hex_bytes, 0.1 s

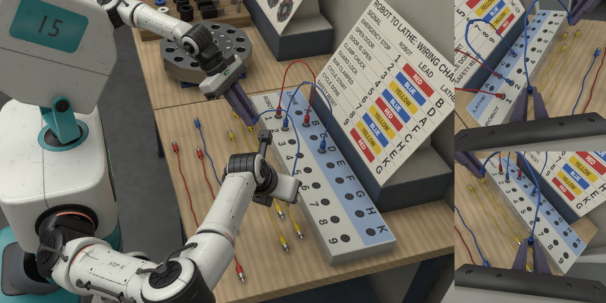R 139 869 753, 40 80 44, 86 -17 -48, 13. L 65 869 1029, 54 81 -23, -58 16 -80, 13. Base. Camera 973, 0 69 72, 100 0 0

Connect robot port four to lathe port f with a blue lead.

81784B82A7DC8A888AFFF8708178628248BA770FEF800800800
